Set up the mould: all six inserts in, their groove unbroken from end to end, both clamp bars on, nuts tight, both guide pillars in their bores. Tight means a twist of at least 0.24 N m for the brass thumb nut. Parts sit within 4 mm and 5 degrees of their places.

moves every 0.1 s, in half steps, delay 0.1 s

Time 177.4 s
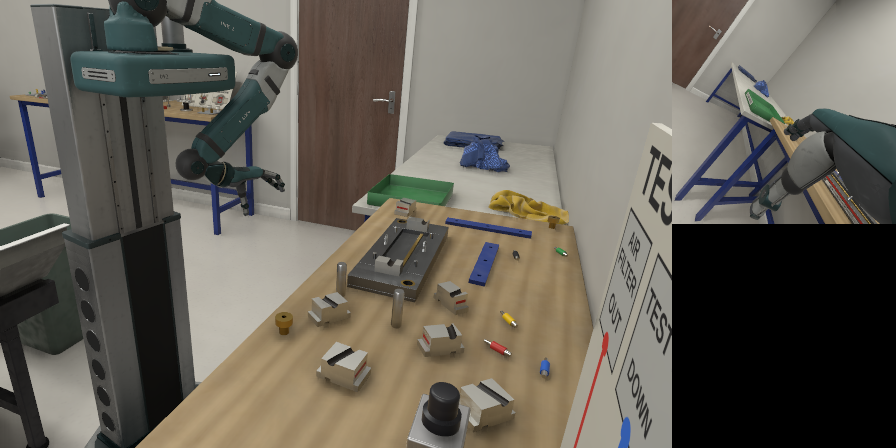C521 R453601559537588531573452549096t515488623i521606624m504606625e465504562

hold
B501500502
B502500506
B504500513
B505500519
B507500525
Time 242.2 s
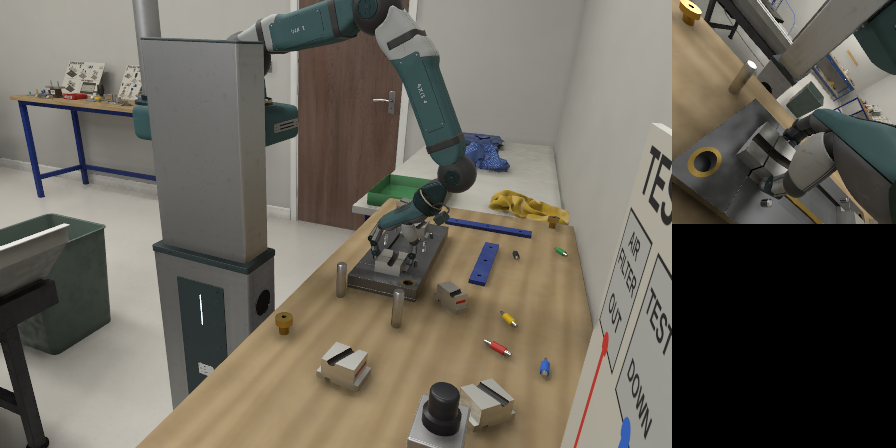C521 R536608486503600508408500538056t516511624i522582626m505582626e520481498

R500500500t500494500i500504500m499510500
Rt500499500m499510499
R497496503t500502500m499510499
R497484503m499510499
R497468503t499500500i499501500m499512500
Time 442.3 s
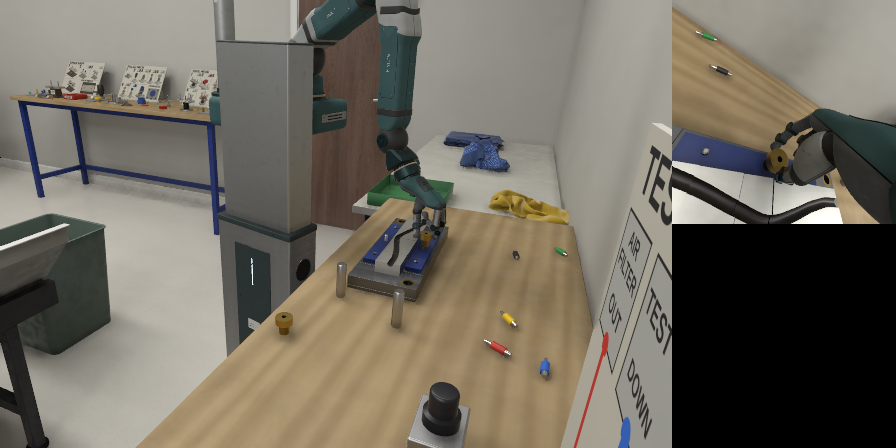C521 R558601505500600500568500427009t502530624i528562626m507545570e529461530

Rt512507498i492493497
Rt511508498i493492498
Rt510510498
Rt505500500i497500500
Rt503497499i499503499
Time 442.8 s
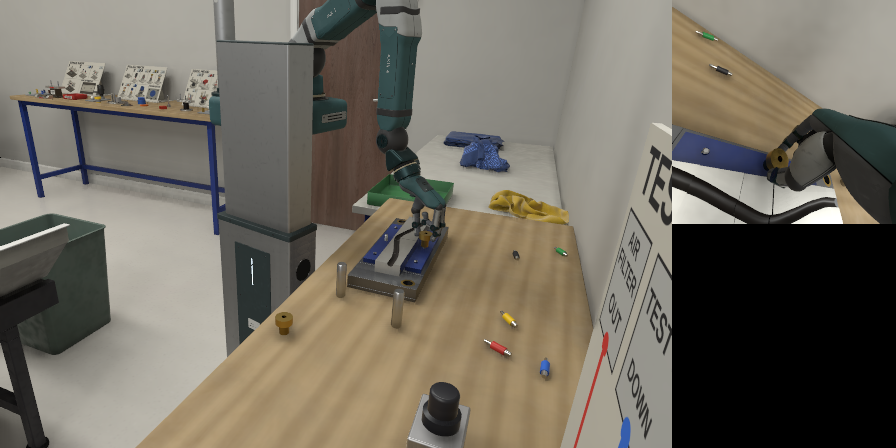C521 R558601505500600500568500427015t514525625i515566626m507545570e529461530

Rt502496499i499504499
Rt497497499i503503499
Rt489500500i510500500
Rt483505500i516495500
Rt484508500i516492500
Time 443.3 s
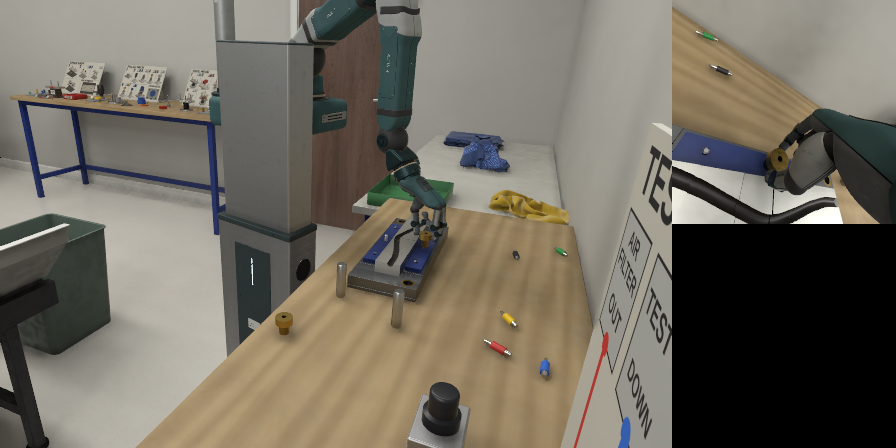C521 R558601505500600500568500427021t512521624i518570625m507545570e529461530

Rt491509500i508492500
Rt500510500i500491499
Rt506511500i494490499
Rt508509499i494491498
Rt508505500i495493498
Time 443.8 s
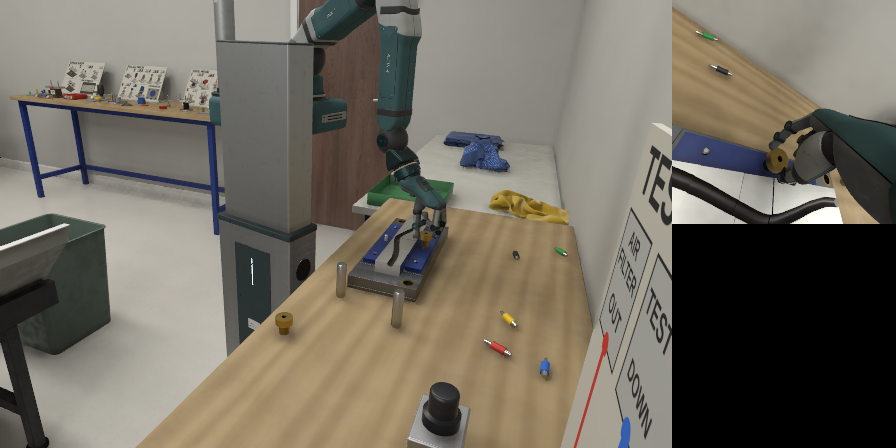C521 R558601505500600500568500427005t499532624i532560625m507545570e529461530

Rt509504500i495494498
Rt510504499i493495497
Rt511505499i492495497
Rt512505498i492494497
Rt513506498i493493497
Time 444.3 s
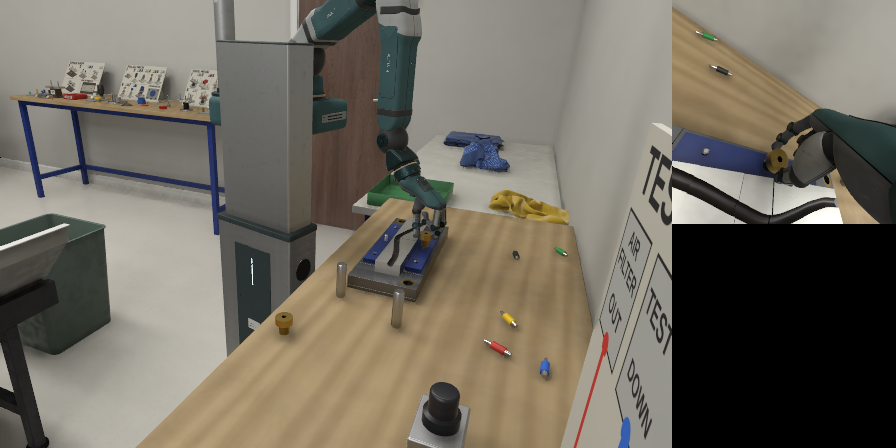C521 R558601505500600500568500427010t503529624i526563625m507545570e529461530

Rt512508498i493492498
Rt511509498
Ri497491498
Rt504498500i498502500
Rt503496500i499504500
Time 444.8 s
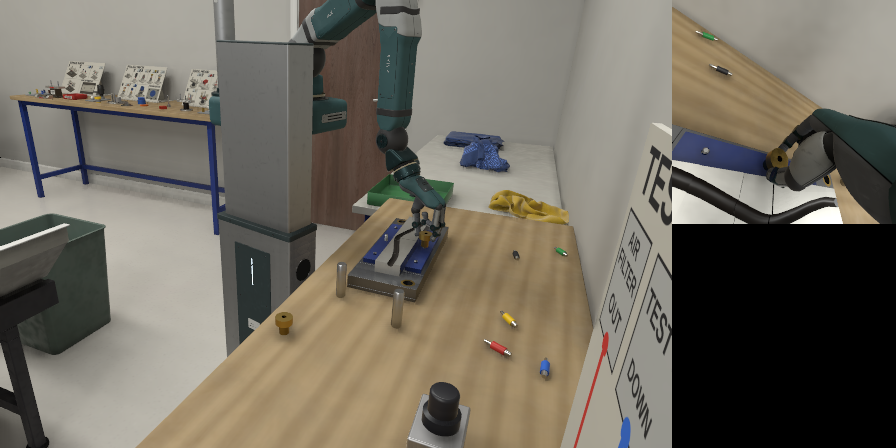C521 R558601505500600500568500427015t515525624i515567626m507545570e529461530

Rt500496499i501504499
Rt493498499i507502499
Rt485503500i514497500
Rt482507500i516493500
Rt487509500i511491500
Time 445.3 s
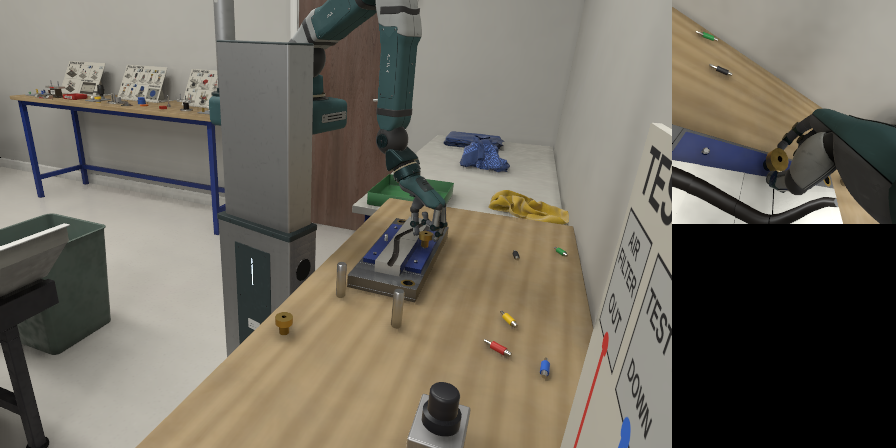C521 R558601505500600500568500427020t509522624i522570625m507545570e529461530

Rt496509500i503491500
Rt505510500i497491499
Rt508510500i494490498
Rt509506500i495493498
Ri495494498
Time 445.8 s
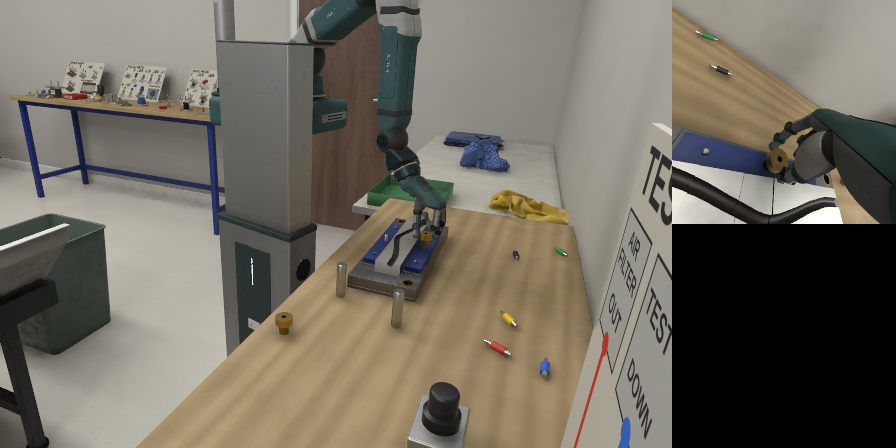C521 R558601505500600500568500427005t499532624i531560625m507545570e529461530

Rt510505499i494494497
Rt511505498i493495497
Rt512505498i492495497
Rt512506498i491494497
R500500500t512507498i492493498
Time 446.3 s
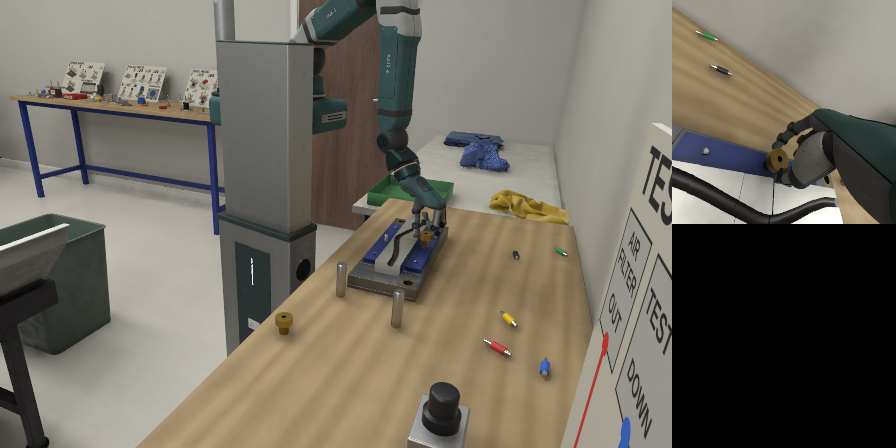C521 R558601505500600500568500427011t505528624i526564625m507545570e529461530

Rt511509498i493492498
Rt509510498
Rt505500500i498501500
Rt503497500i499504500
Rt502496500
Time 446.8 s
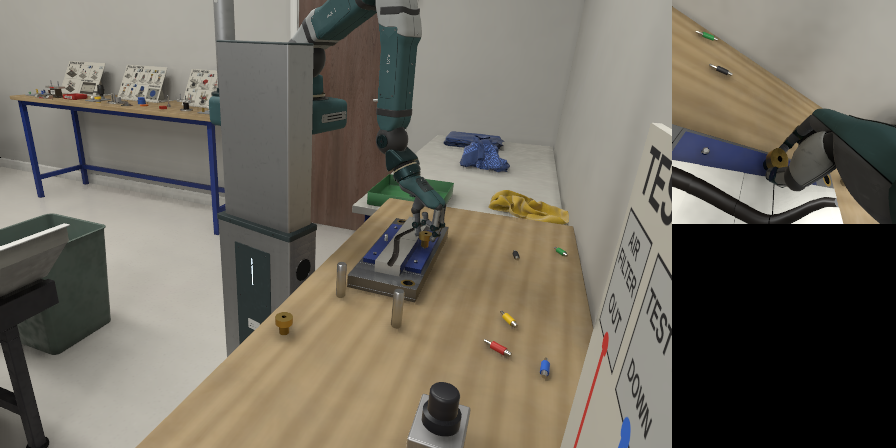C521 R558601505500600500568500427016t515525625i515567626m507545570e529461530

Rt496497499i504503499
Rt488501499i512499499
Rt482506500i516494500
Rt484508500i515492500
Rt493509500i507492500
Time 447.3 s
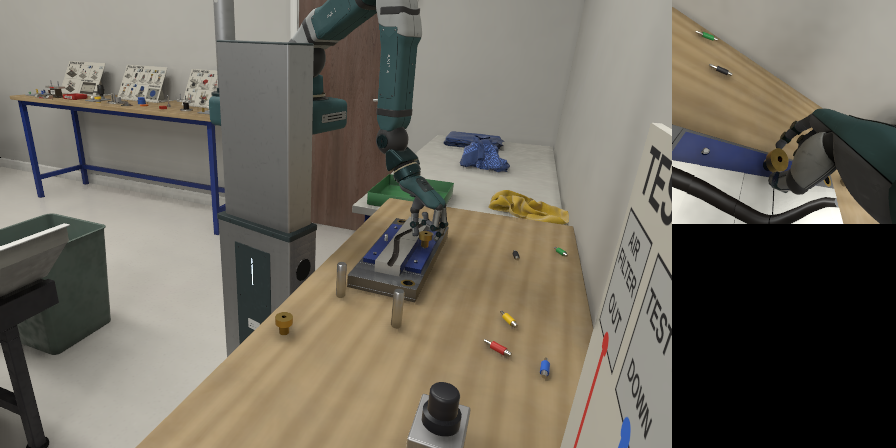C521 R558601505500600500568500427018t505523624i526569625m507545570e529461530

Rt502510500i499491499
Rt507511499i494490498
Rt509507500i494492498
hold
Rt509505500i494494498
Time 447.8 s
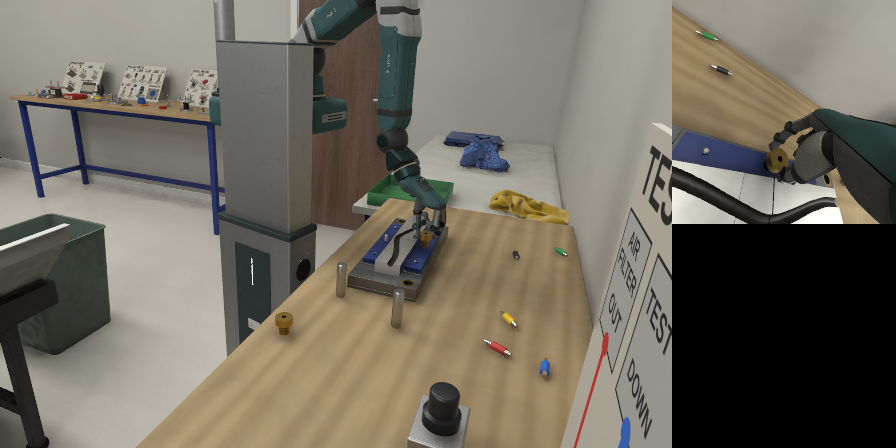C521 R558601505500600500568500427005t499532624i531560625m507545570e529461530

Rt510505499i493495498
Rt511505498i492495497
Rt512506498i492494497
Rt512507498i492493498
Rt512508498i493492498
